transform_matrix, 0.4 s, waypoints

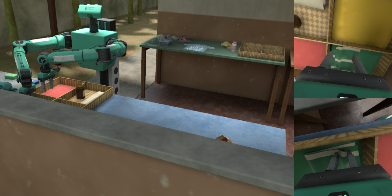R 659 -148 23, 0 0 -100, -100 -5 0, 29. L 655 41 162, 0 0 -100, 100 4 0, 60. Base. Camera 1942 1386 903, -82 -39 -41, -44 90 2
right matrix: 0.046 -0.999 0.003 0.659 -0.999 -0.046 0.002 -0.148 -0.002 -0.003 -1.000 0.023; gripper: 0.029
left matrix: -0.045 0.999 -0.004 0.655 0.999 0.045 -0.002 0.041 -0.002 -0.004 -1.000 0.162; gripper: 0.060
base: 0.000 0.000 0.000

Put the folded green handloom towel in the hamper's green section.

right matrix: 0.047 -0.999 0.002 0.661 -0.999 -0.047 0.002 -0.148 -0.002 -0.002 -1.000 0.023; gripper: 0.019
left matrix: -0.044 0.999 -0.005 0.655 0.999 0.044 -0.001 0.041 -0.001 -0.005 -1.000 0.162
